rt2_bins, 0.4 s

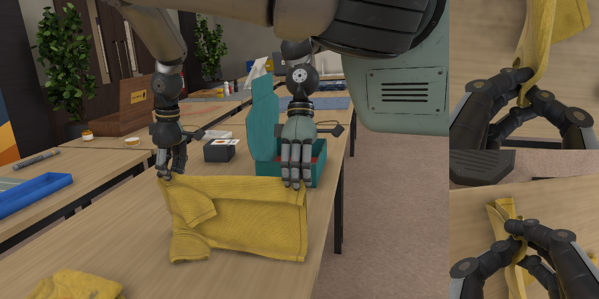R 271 13 173, -10 41 -91, -22 88 42, 0, tips 0 -12 143, 23 -11 139, 0 6 148, -23 -8 143. L 591 93 174, 12 3 -99, -25 97 0, 1, tips 0 9 144, 23 1 144, 0 -9 148, -23 13 139. Base. Camera -31 655 480, 58 -76 -30, -80 -59 -9

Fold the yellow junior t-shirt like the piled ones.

0 133 107 106 128 128 128 255 128 128 128 128 128 128 128 128 128 128 128 128 132 107 106 129 124 126 255 128 128 128 128 128 128 128 128 128 128 128 128 128 128 128
